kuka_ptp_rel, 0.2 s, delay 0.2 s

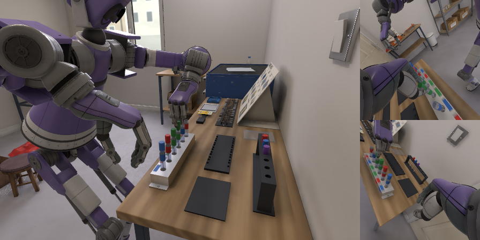R joints 97 102 -61 138 -88 54 -171, 376 -286 984, 0 0 -100, 87 50 0, 19, tips 15 30 125, 21 64 125, 4 64 125, -12 64 122. L joints 107 45 -77 122 101 -63 -28, 377 19 935, -1 -2 -100, 18 98 -2, 3, tips 15 -35 124, 16 -61 125, 6 -45 63, -10 -43 56. Torso joints 380. Base. Camera 588 -564 1190, -31 88 -37, 95 32 -2

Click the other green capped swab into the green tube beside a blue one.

R: GRIP(19.5)
L: PTP_REL {A1 -0.52, A2 0.05, A3 -0.24, A4 -0.05, A5 -0.50, A6 0.31, A7 -0.26}
L: GRIP(0.0)
